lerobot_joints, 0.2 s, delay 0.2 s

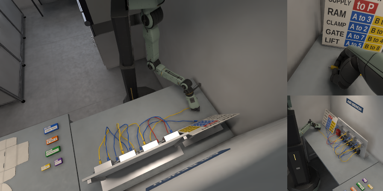R joints 49 1 98 -6 -59 49, 451 -400 859, 41 6 -91, 4 -100 -5, 0, tips 23 43 128, 25 69 130, 8 52 88, -13 49 78. Torso joints 739. Base. Camera -51 -854 1968, 4 48 -87, 99 -10 -1
{"j1.pos": 49.0, "j2.pos": 1.0, "j3.pos": 98.3, "j4.pos": -6.4, "j5.pos": -59.0, "j6.pos": 48.6, "grip.pos": 0, "thumb_x.pos": 22.6, "thumb_y.pos": 42.8, "thumb_z.pos": 128.4, "index_x.pos": 24.7, "index_y.pos": 68.5, "index_z.pos": 130.1, "middle_x.pos": 8.3, "middle_y.pos": 52.2, "middle_z.pos": 87.8, "ring_x.pos": -13.4, "ring_y.pos": 48.8, "ring_z.pos": 77.9, "t1.pos": 739.3, "forward.pos": 0.0, "left.pos": 0.0, "turn_left.pos": 0.0}

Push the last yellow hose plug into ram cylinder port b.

{"j1.pos": 47.7, "j2.pos": 1.2, "j3.pos": 101.7, "j4.pos": -9.9, "j5.pos": -64.1, "j6.pos": 54.0, "grip.pos": 0, "thumb_x.pos": 25.6, "thumb_y.pos": 64.2, "thumb_z.pos": 115.5, "index_x.pos": 29.1, "index_y.pos": 49.1, "index_z.pos": 117.8, "middle_x.pos": 8.3, "middle_y.pos": 52.2, "middle_z.pos": 81.4, "ring_x.pos": -13.3, "ring_y.pos": 48.7, "ring_z.pos": 73.5, "t1.pos": 739.4, "forward.pos": 0.1, "left.pos": 0.0, "turn_left.pos": 0.0}
